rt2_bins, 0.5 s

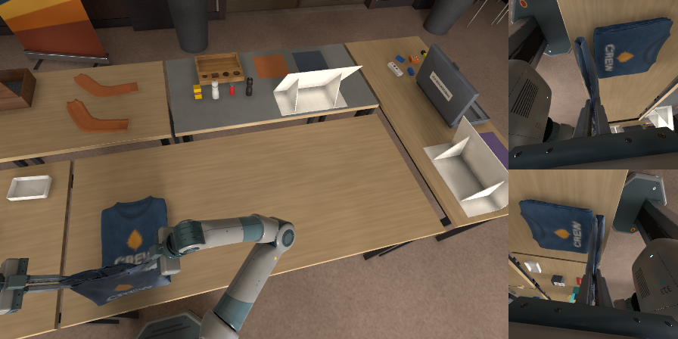R 359 -122 345, 0 61 -79, -100 0 0, 7. L 359 95 343, 0 -68 -74, 100 0 0, 7. Base. Camera 137 -351 1253, 47 -18 -86, -23 -97 7

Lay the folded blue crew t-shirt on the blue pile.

0 128 127 120 128 128 128 245 128 128 120 128 128 128 245 128 128 128
